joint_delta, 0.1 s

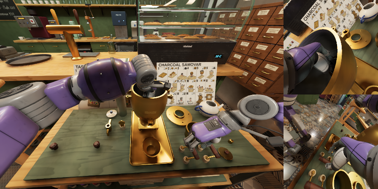R joints 89 92 -70 128 115 -56 -61, 337 -252 93, 0 0 -100, 9 100 0, 35, tips 15 22 124, 24 72 125, 6 72 125, -10 40 66. L joints 116 10 -80 92 60 -84 51, 534 -93 156, -10 12 -99, -88 46 14, 3, tips 15 -35 124, 24 -54 126, 7 -53 125, -10 -43 56. Torso joints 345. Base. Head -8 37. Camera 196 -12 478, 79 -11 -60, -14 -99 0

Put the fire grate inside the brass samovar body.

R500500500500499500501501t500500500i499499500m500500500r500500500 L488503489502487513504497t501493498i498506498m500503499r500499500
